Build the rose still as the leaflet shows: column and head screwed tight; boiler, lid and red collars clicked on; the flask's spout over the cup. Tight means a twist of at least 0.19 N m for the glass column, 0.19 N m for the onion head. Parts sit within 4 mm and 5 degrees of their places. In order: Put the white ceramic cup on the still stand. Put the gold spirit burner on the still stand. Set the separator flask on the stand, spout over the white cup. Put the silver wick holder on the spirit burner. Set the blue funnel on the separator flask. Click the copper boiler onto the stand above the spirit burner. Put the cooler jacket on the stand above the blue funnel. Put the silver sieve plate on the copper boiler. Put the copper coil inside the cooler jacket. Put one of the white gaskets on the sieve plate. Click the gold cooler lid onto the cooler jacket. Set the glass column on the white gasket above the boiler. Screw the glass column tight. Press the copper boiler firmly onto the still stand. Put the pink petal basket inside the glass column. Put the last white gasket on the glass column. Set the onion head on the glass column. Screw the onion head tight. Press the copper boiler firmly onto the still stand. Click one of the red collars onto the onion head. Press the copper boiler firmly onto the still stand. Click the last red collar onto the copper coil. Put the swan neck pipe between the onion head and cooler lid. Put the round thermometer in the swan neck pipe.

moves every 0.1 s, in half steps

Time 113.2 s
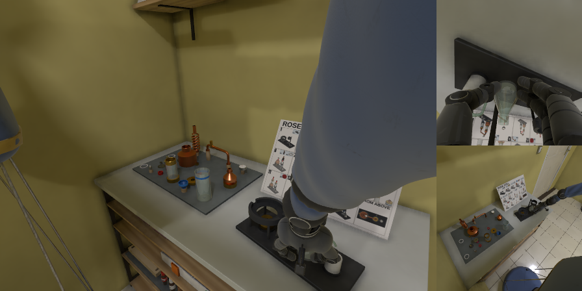C522 R550621358520589541411499546031t500472677i515526678m485526678e514467246

hold
hold
hold
R496496503500502500500
R496496503500506500500
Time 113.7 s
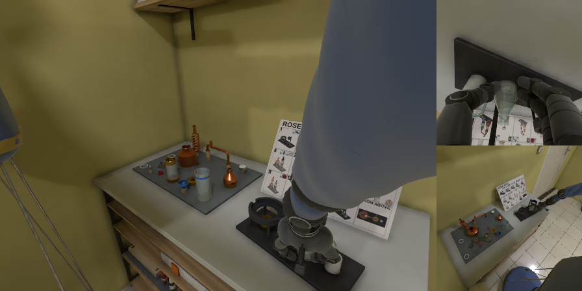C522 R550621358521589541412499547032t500472677i515526678m485527678e514467246

R496496503500510500500
R496498504500510500500m500499499
R496498504500510500500
R496496504500512500500
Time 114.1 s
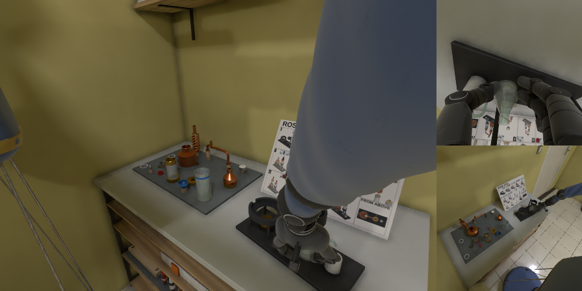C522 R550621359524589539416499554032t500472677i515526678m485527678e515467247

R496496504500512500500
R496498503501510498500m500498500
R496498503501510498500t500502500
R495498502500512500500
